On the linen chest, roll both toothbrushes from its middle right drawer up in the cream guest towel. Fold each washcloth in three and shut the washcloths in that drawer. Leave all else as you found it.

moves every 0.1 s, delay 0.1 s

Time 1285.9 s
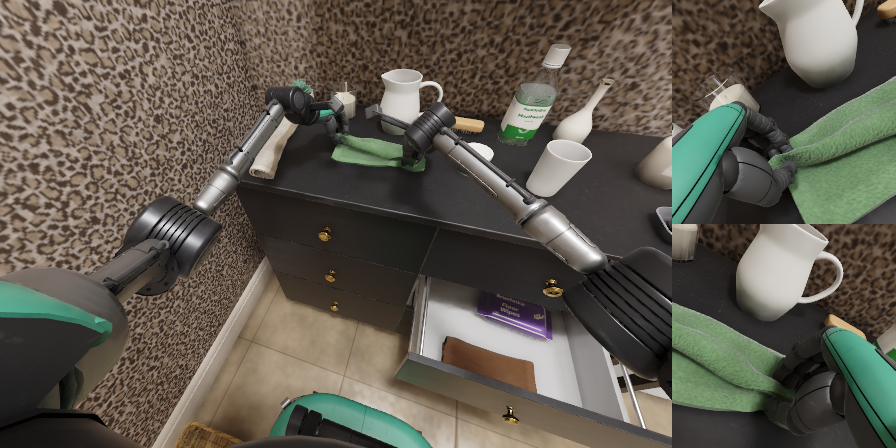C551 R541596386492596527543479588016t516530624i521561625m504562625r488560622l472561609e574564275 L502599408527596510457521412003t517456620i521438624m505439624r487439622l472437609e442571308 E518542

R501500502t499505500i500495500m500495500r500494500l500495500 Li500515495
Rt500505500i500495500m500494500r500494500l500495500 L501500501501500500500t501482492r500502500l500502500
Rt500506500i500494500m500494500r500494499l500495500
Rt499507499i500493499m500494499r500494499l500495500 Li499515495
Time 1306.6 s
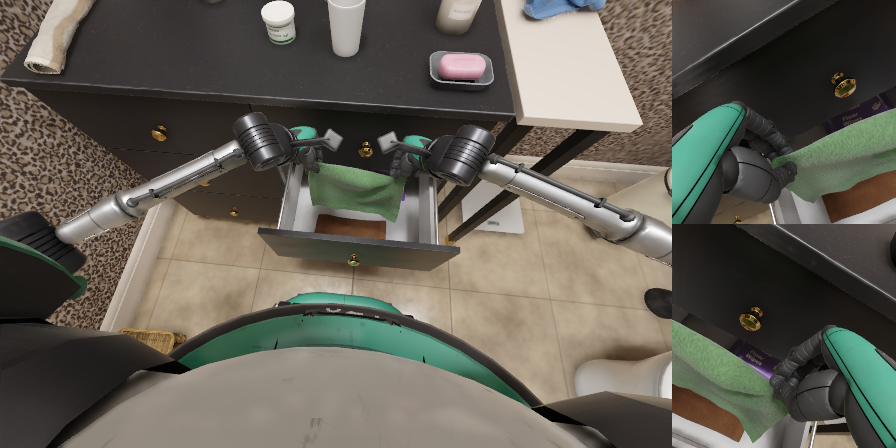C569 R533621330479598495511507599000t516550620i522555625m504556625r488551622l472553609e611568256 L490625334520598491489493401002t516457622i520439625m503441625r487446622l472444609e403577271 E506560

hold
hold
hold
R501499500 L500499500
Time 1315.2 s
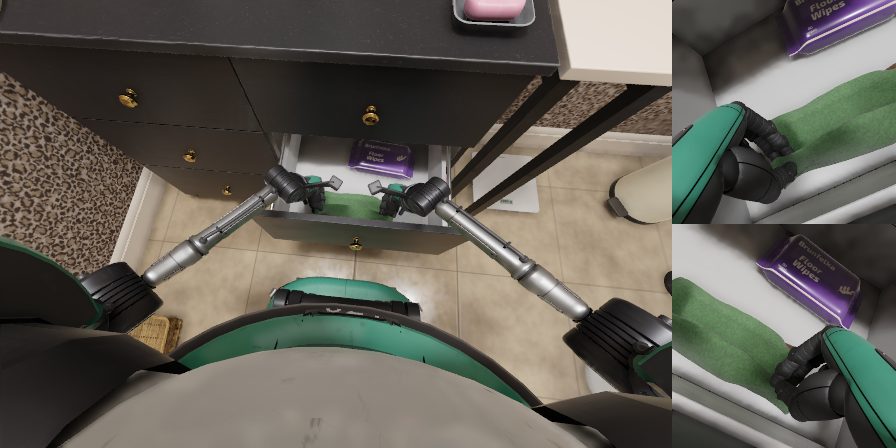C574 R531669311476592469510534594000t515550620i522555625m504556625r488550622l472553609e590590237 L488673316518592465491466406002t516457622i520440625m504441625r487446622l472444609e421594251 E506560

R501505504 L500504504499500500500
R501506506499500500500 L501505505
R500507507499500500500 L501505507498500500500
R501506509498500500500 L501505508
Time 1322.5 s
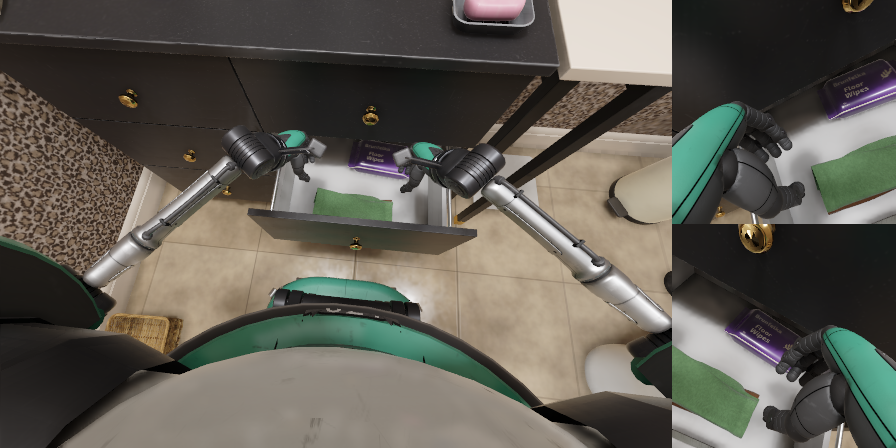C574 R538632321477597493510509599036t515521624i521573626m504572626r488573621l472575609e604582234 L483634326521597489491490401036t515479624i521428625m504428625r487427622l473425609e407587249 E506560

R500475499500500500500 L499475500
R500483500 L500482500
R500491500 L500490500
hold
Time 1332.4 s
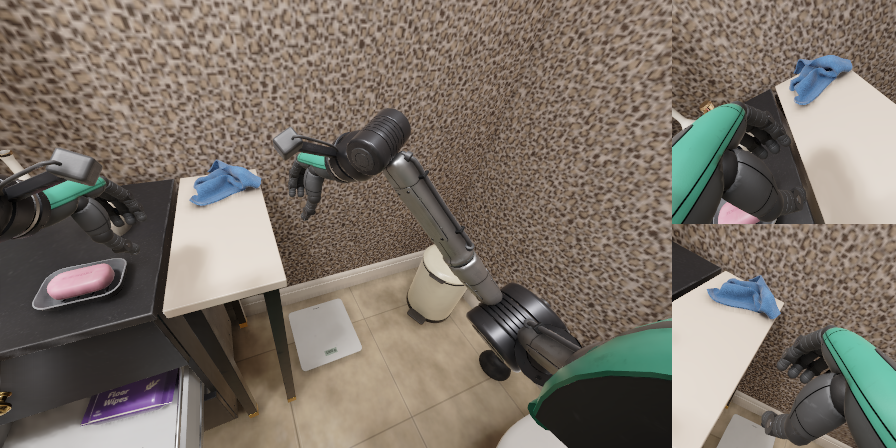C542 R495570349471596507466483593046t515516624i521578626m504577626r487578621l473580609e574585295 L433571327518596524531518407046t515484624i521422625m504422626r487422622l472420609e409589236 E480533

E596503
E574503
hold
hold
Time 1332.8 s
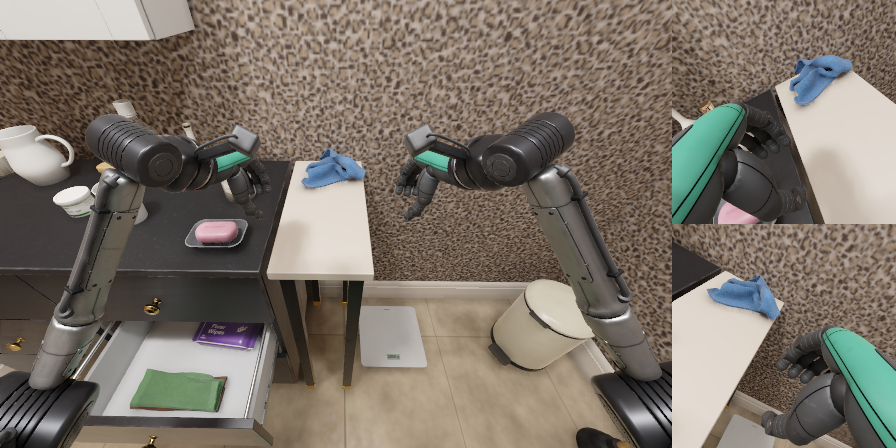C543 R538570344476596517502483599046t515516624i521578626m504577626r487578621l473580609e593585265 L472571346525596516496518402046t515484624i521422625m504422626r487422622l472420609e418589269 E502534

hold
hold
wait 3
E507508
E524532
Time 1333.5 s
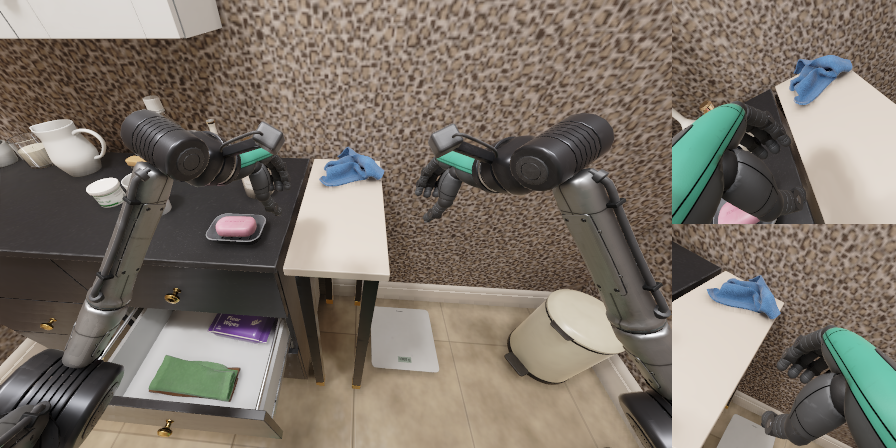C543 R542570343477596518506483598046t515516624i521578626m504577626r487578621l473580609e594585261 L477571347526596515492518402046t515484624i521422625m504422626r487422622l472420609e419589272 E504534

E548563
E567589
E573597
E561582
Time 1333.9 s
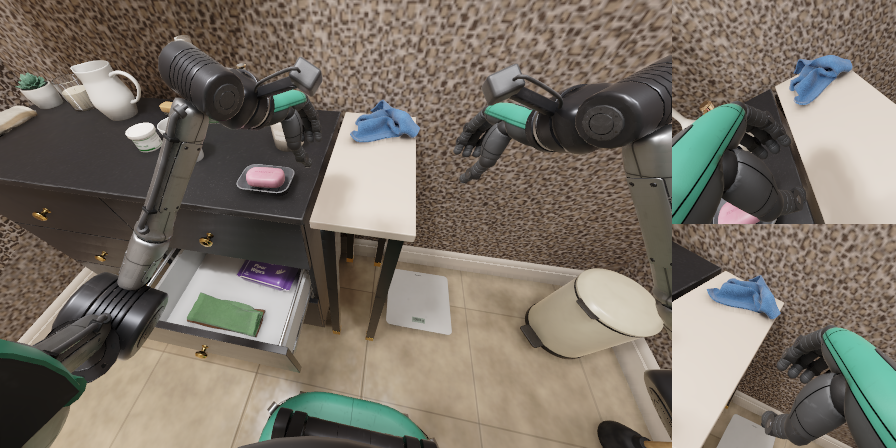C554 R559566338479596521520483596046t515516624i521578626m504577626r487578621l473580609e598581250 L495568352528596511477518404046t515484624i521422625m504422626r487422622l472420609e427585287 E513545

E539552
hold
hold
hold
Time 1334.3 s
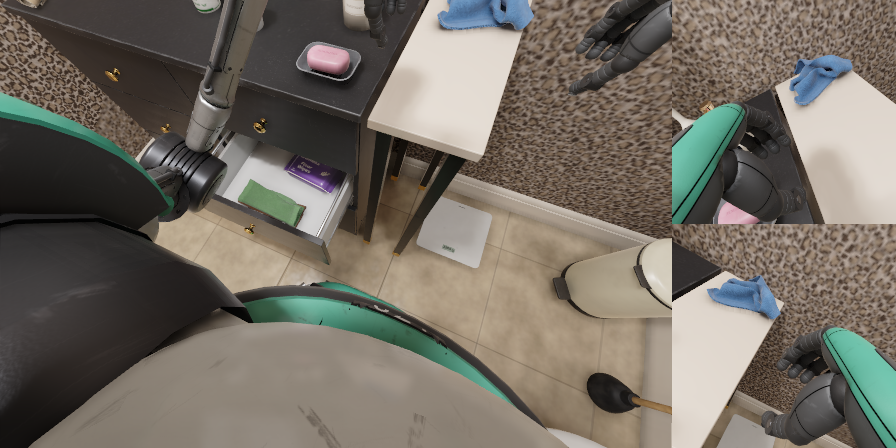C570 R580563328484596525540483590046t515516624i521578626m504577626r487578621l473580609e600578234 L520564355529596505458518411046t515484624i521422625m504422626r487422622l472420609e440582306 E525562

hold
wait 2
B501500500
B507499500
B515498499
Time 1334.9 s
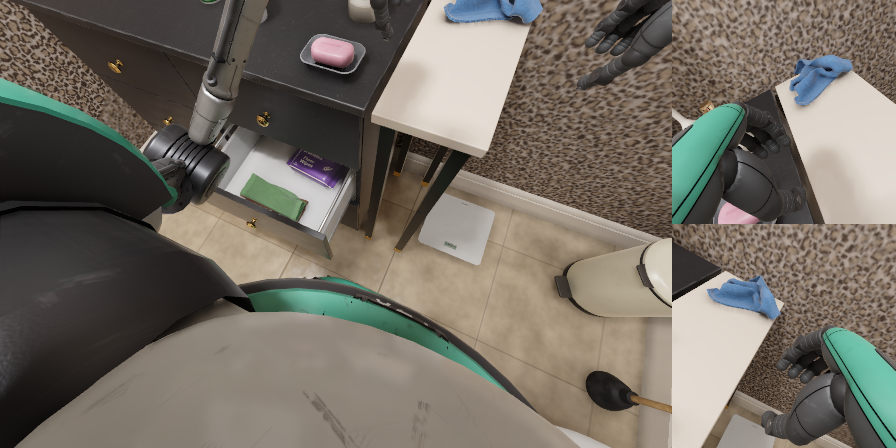C570 R581562328485596525540483590046t515516624i521578626m504577626r487578621l473580609e600578233 L521564355529595505457518411046t515484624i521422625m504422626r487422622l472420609e440581307 E525562

B520498499
B518498499
B510499500
hold
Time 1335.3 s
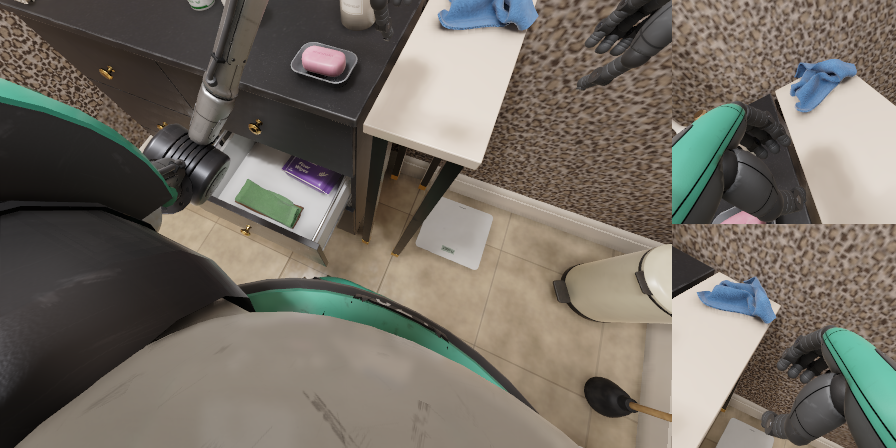C570 R580563328484596525540483590046t515516624i521578626m504577626r487578621l473580609e599578232 L521564355529596504457517411046t515484624i521422625m504422626r487422622l472420609e439581305 E525562

hold
hold
hold
hold
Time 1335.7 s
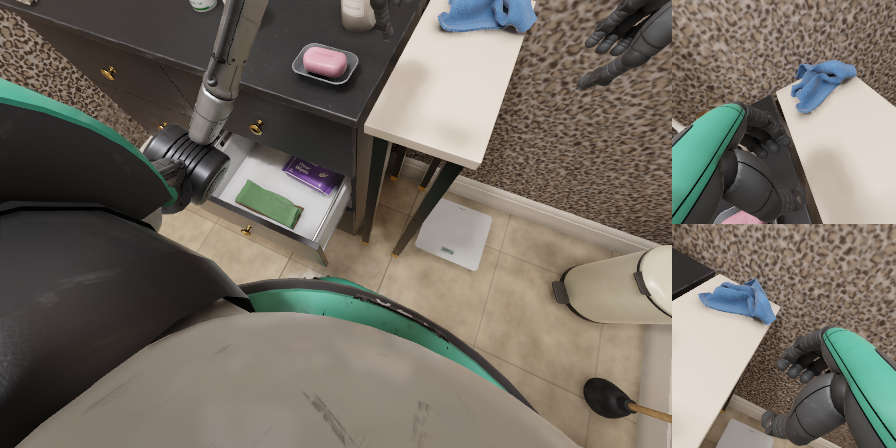C570 R581562328485595525540483590046t515516624i521578626m504577626r487578621l473580609e600578234 L521564356529595505457518411046t515484624i521422625m504422626r487422622l472420609e441582307 E525562

hold
hold
E499499
E488485
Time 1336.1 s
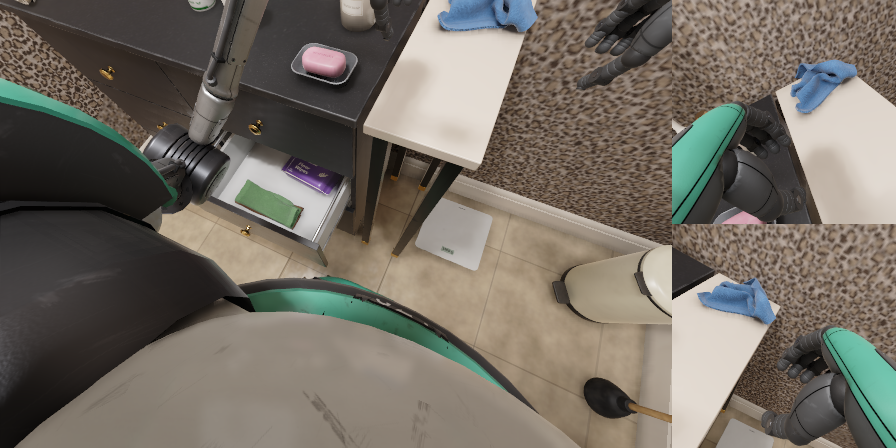C570 R581563328485596525540483590046t515516624i521578626m504577626r487578621l473580609e600578234 L521564355529596505457518411046t515484624i521422625m504422626r487422622l472420609e441581307 E525562

E467458
E443426
E427406
E429408
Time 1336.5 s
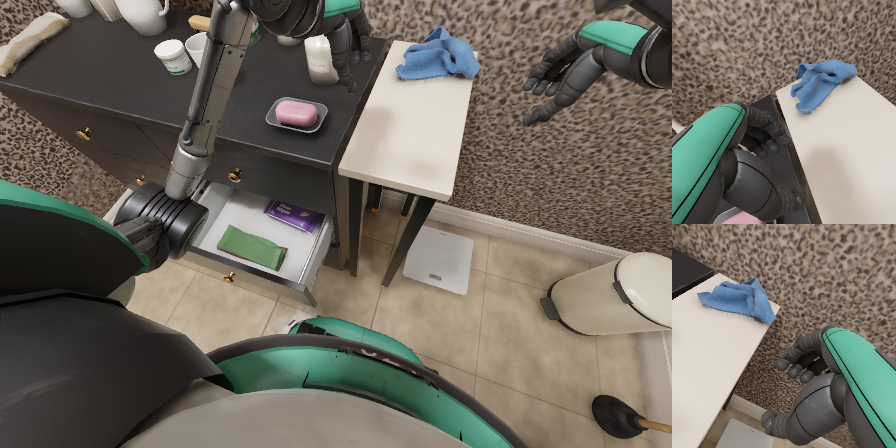C560 R567565335481596523527483595046t515516624i521578626m504577626r487578621l473580609e599580244 L504566354528596509470517406046t515484624i521422625m504422626r487422622l472420609e431584294 E517552

E447432
hold
hold
hold
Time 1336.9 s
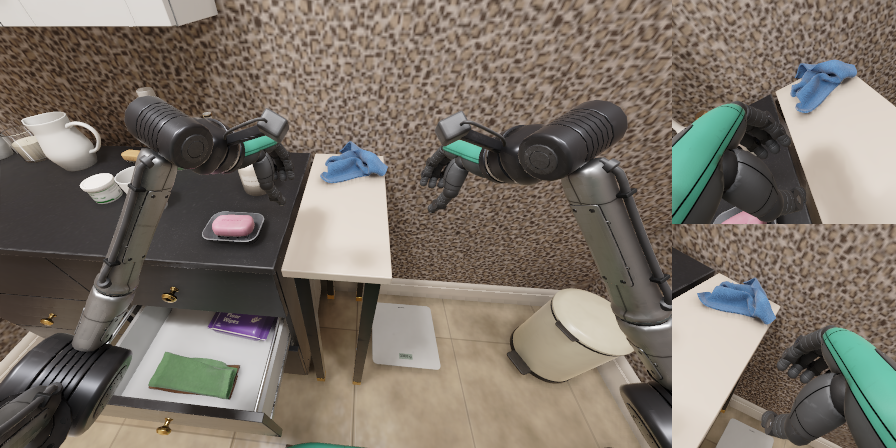C545 R543569343477596518506483598046t515516624i521578626m504577626r487578621l473580609e595584261 L478571347526596515491518402046t515484624i521422625m504422626r487422622l472420609e420588273 E504535

hold
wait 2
R501501505502499500500 L501501504501501500500
R501502512504498499500i500499500l500499500 L503502509503501501500i500501500m500501500r500501500
R502504520506497499500 L505504515504502501500
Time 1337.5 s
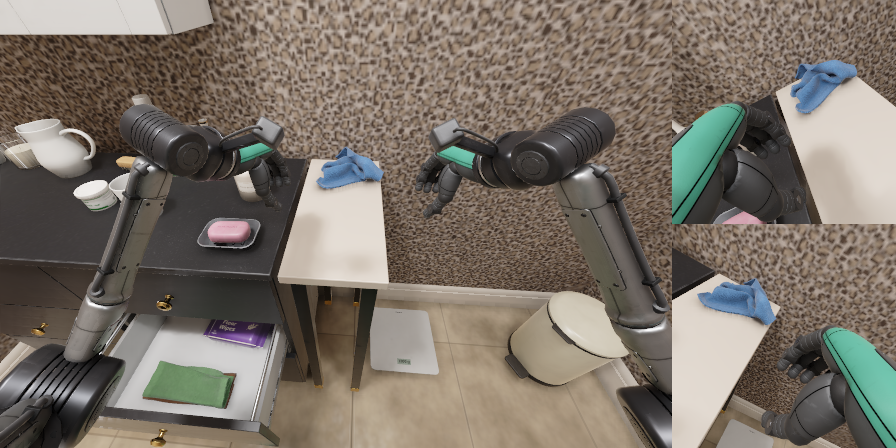C544 R542569344476595519505482598046t515516624i521578626m504577626r487578621l473580609e594585261 L477571348526595515491518402046t515484624i521422625m504422626r487422622l472420609e419588273 E504535

R503505526508497499500t500501500m500499500r500499500 L506505519506502502500t501499500l500501500
R503508532510496498500 L507507523507503502500
R503509535512495498500i500499500l500499500 L508508526508504502500r500501500
R503510537513494498500t500501500 L508510527509504502500t500499500i500501500m500501500l500501500
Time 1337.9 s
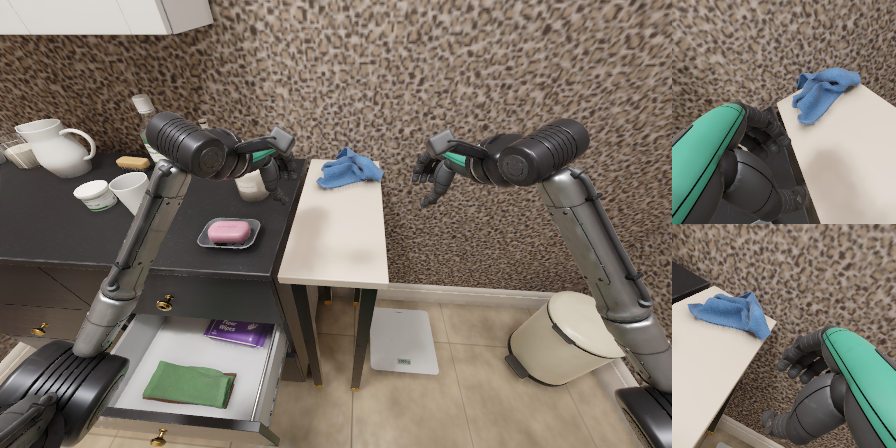C544 R543571354478593528500472596045t515516624i521577626m504577626r487577621l473580609e594585261 L479573356524595522488525404045t515483624i521423625m504423626r487423622l472421609e420588274 E504535

R504511537513495498500m500499500r500499500l500499500 L507511527509504502500t499500500i500501500r500501500l500501500
R504512536513495498500t500501500 L507511527509503502500t500495500i500502500m500502500
R503513535513495498500i500499500r500499500l500499500 L506511527509503502500t500499500r500501500l500501500
R503513535513494499500t500501500m500499500r500499500 L506512526509504502500t500496500i500502500
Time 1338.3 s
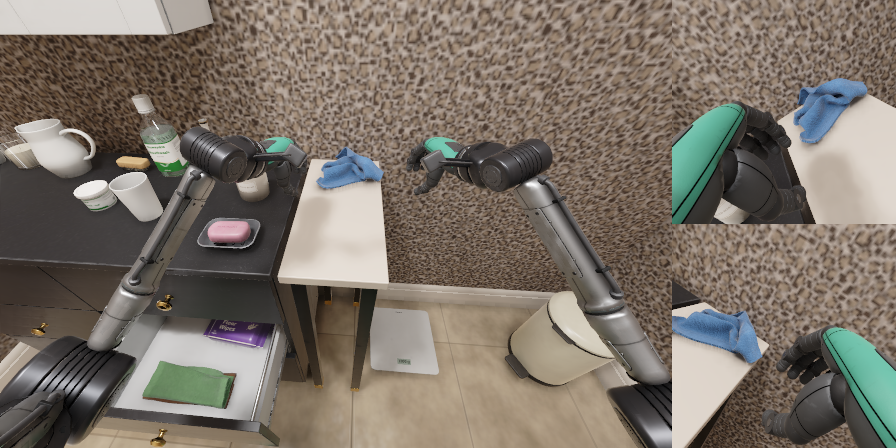C544 R545576370478588542491456589044t515517624i521576626m504576626r487576621l473579609e592585262 L482577367522592531481536408043t515482624i521424625m504424626r487424622l472422609e422588275 E504535

R503514535514494500500t500502500i500499500r500499500l500498500 L506513526509504501500t500501500i500501500r500501500l500501500
R502515534515494501500t500505499i500497499m500498499r500499500l500499500 L505514526508504500500r500501500l500501500
R500517533515494502500t500502500i500499500m500499500r500499500l500499500 L505515526508503500500t500499500m500501500r500502500l500501500
R499517531514494502500r500499500 L504515524508503500500t500499500r500501500l500501500
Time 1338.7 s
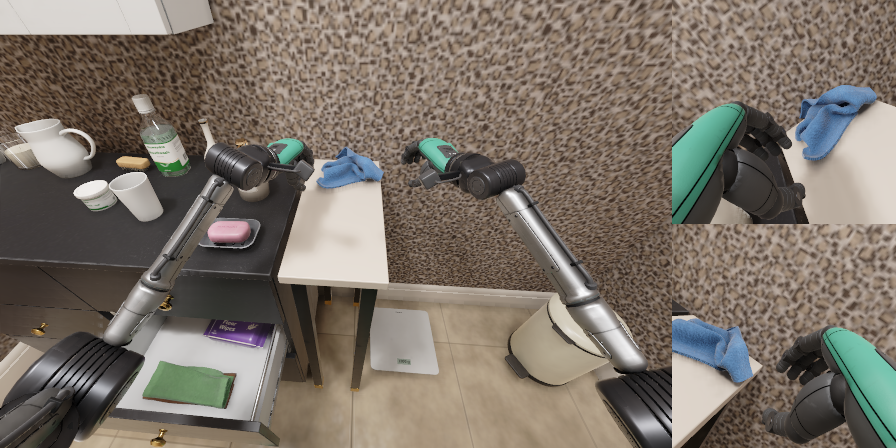C544 R546581386474579555483440578040t515520624i521574625m504575625r488575621l473577609e590585265 L485583379523588541476546414040t515480624i521426625m504425625r487425622l472423609e424588276 E504535

R499517529514494503500i500500501m500499500 L504516522508503500500i500501500m500501500r500501500l500501500
R501514523511495502500i500499500r500499500l500499500e507478517 L503513518506503500500
R505510517508498501500e501486513 L502509512505502500500
R503506514505499501500e488499509 L501506508504501500500
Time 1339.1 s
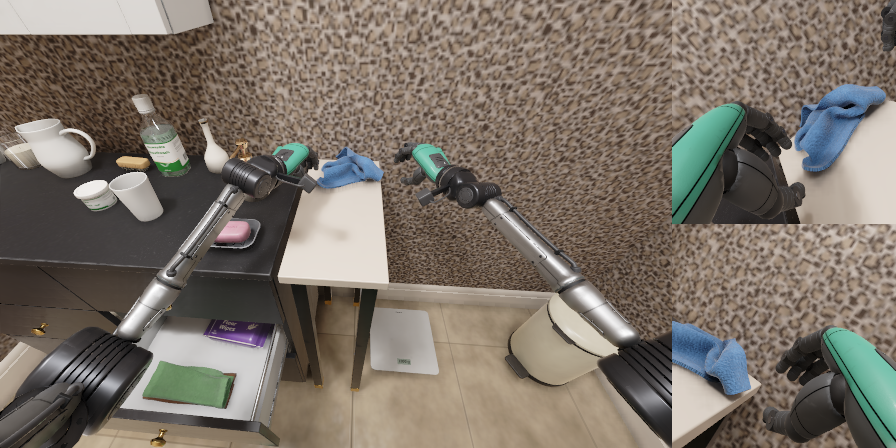C544 R544588398467568566478427564038t515520624i521574626m504573625r488574621l473577609e592578271 L487589388524584548472554420038t515479624i521427625m504426625r487426622l472424609e426588277 E504535

R500506512505499500500e475510507 L501506507503501500500
R498506511505498500500e468514506 L501506508503501500500
R498508511506497500500e467511507 L501506509503501500500
R498507509505498501500e473506507 L500506507502501500500
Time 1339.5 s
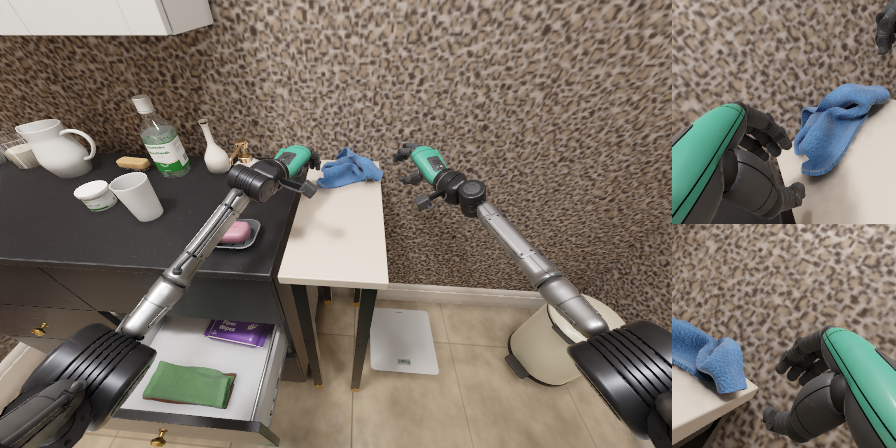C544 R544590403464562570478422558038t515520624i521573625m504573625r488574621l473576609e583580274 L487591392525582552470558424038t515479624i521427625m504426625r487426622l472424609e427587278 E504535

R498504504e485503503
L500500500
hold
hold
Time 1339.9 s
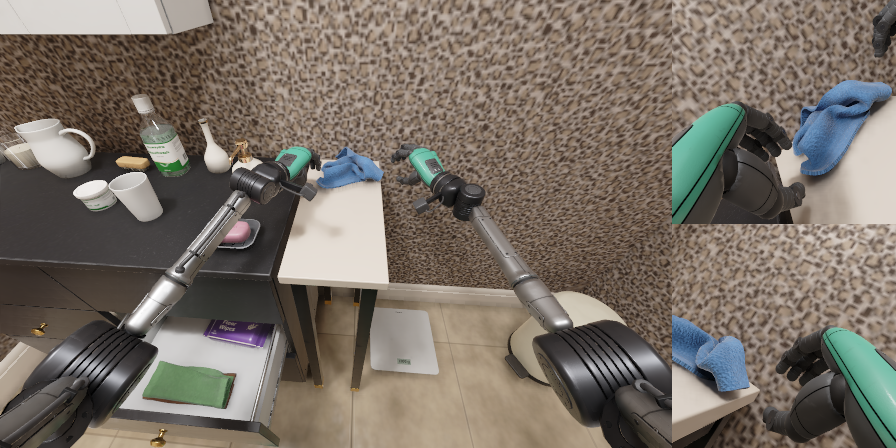C544 R544592406462559572478419554038t515520624i521573625m504573625r488574621l473576609e576582276 L487593394526581553470559425038t515479624i521427625m504426625r487426622l472424609e427587278 E504535

hold
hold
R499499500 L500499501
hold
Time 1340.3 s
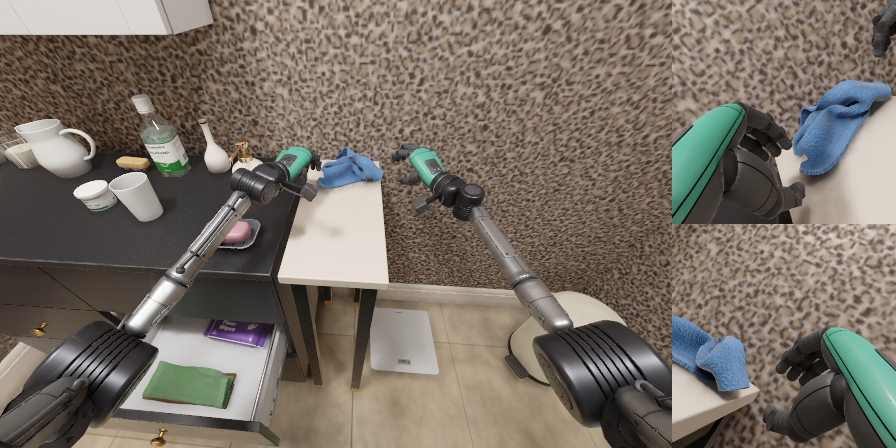C544 R544592406463559572477419554038t515520624i521573625m504573625r488574621l473576609e576582276 L488593394526581553470559425038t515479624i521427625m504426625r487426622l472424609e427587278 E504535

hold
hold
R499500501500501501500t500503500i500498500r500499500l500499500 L500501501502500501500t500498500i500501500m500501500r500501500l500502500
R498501503500503503500t501507499i500496500m500498500r500497500l500497500 L500503501503500502500t500493499i500503499m500502499r500504500l500504500
R496502504501505505500t500501500i500499500m500499500 L500506502505500503500t500499500i500501500m500501500
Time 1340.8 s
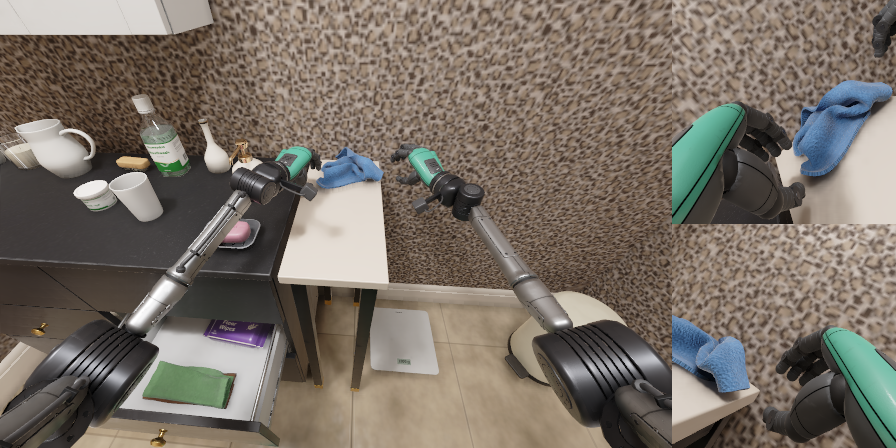C544 R543592406463558572478419554037t515521624i521573625m504573625r488574621l473576609e576582276 L487593395525580554470559426038t515479624i521427625m504427625r487426622l472424609e428587279 E504535

R494503505501507507500t500506499i500497499m500497500r500497500l500496500 L499507504507500503500t500493499i500504500m500503500r500505500l500505500
R492503505501508508500t500500501i500499500l500499500 L500509505509500503500t500500501i500500501m500502501r500502500l500502500
R491502504500508507500t500502500i500498500m500499500r500498500l500498500 L501509506509500504500t500497500i500504500m500505500r500503500l500503500
R491502503500505504500t500507499i500495500m500498500 L502508507506500503500t500500501i500501500m500501500
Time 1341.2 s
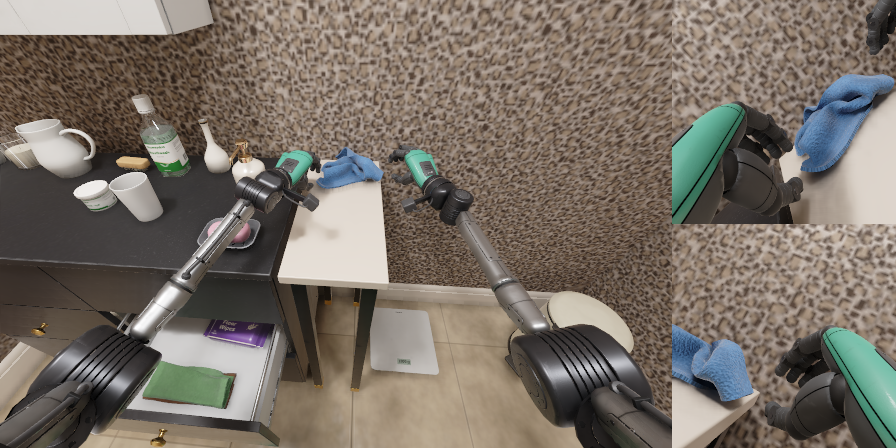C544 R541593408464554576491417555029t515526624i521569625m504570625r488570621l473572609e569584276 L487596396522576561467565431029t515473624i521430625m504429625r487431622l472429609e429589277 E504535

R491501503t500501500i500499500m500499500 L503507508t501491498i500506499m500503499r500503500l500503500
R490501503t500505499i500498500m500498500 L505505509t500501500i500501500m500501500
R489500502t500496501i500501500r500499500l500499500 L506503509t500495499i500503500m500503500
R489500501i500501500 L507502509t499502501i500501500
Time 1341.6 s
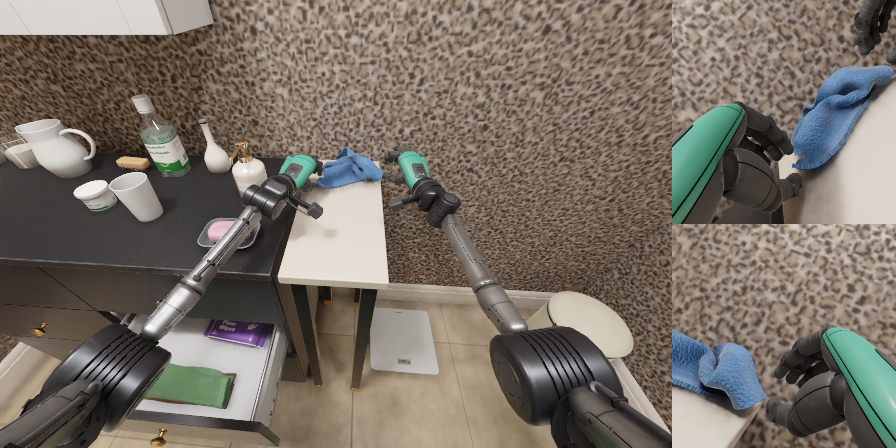C544 R538594410465553577496417555024t515529624i521567625m504569625r488569621l473571609e563584276 L489599400520573565465568435021t516469623i521434625m504432625r487434622l472432609e432588278 E504535

R490500501 L508501508t500499500i500501500m500501500
R491499501t500499500 L508500506t500494498i500504499m500502499r500505500l500505500
R492499501m500499500 L507499505t500499500i500499500m500501500r500503500l500503500
R494500500 L507499504t500497500i500501500m500501500r500504500l501504500
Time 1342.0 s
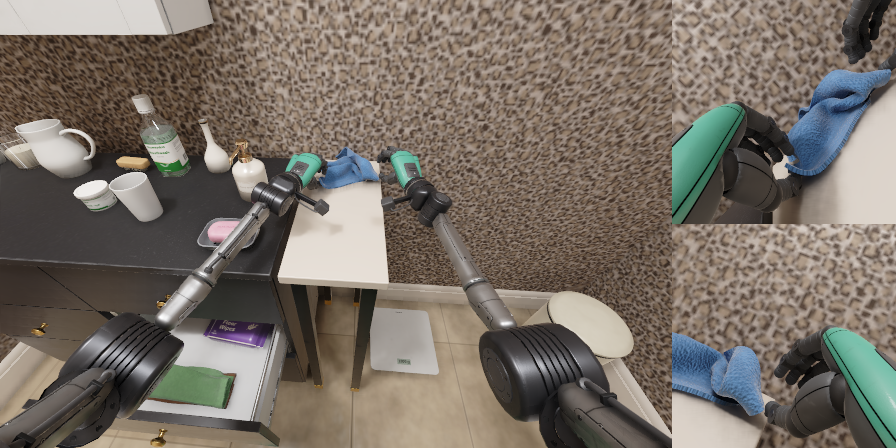C544 R533594410465553577496417555027t515526625i521568625m504568625r488568621l473570609e560584277 L492600403520573565465567435019t515469624i521436625m504434625r487436622l472434609e435587281 E504535

R495500500 L505500502t500495499i500502500m500502500
L503500501i500504499r500502500
Lt500497499r500502500l500502500
L500499500t500501501i500501500
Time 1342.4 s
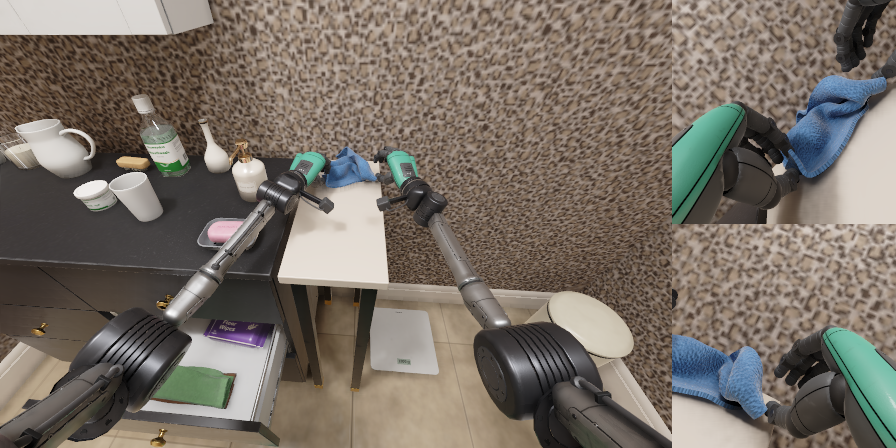C544 R531594410465553577496417555026t515526624i521568625m504567625r488568621l473570609e559584277 L494600405520573565465567435011t515463622i521438625m504437625r487440622l473437609e438586282 E504535

Lt500503501i500499501
Lt500503501i500498501r500501500l500501500
Lr500501500l500501500
Lt500502500
hold
Rm500501500 Lt500502500
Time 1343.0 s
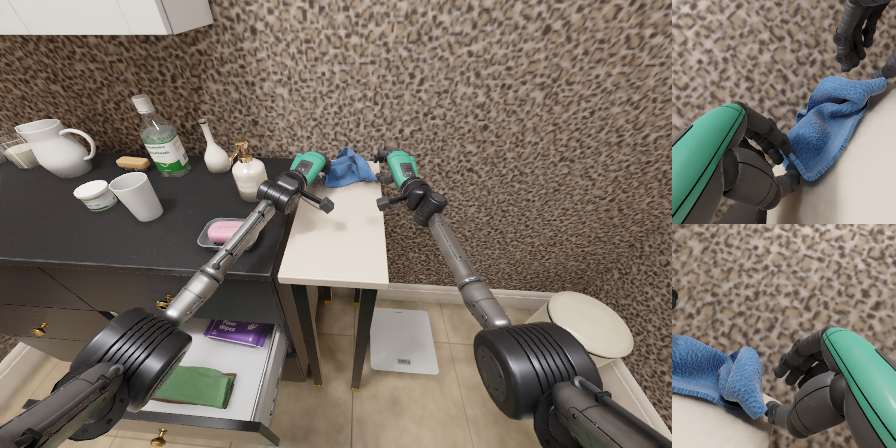C544 R531594410465553577496417555026t515526624i521568625m504567625r488568621l473570609e559584277 L494600405520573565465568435014t515466623i521437625m504437625r487442622l473440609e438586282 E504535

R502499499 L499498501t500502501i500499500m500499500r500498500l500498500
R504499499t500499500i500501500r500501500l500501500 L498497501t500505501i500497500m500497500r500493500l500493500
R506499499m500501500 L498496502t500510501i500492501m500492501r500488500l500491500
R507498499t500498500i500502500m500502500r500502500l500502500 L499496502t500505500i500497500m500497500r500493500
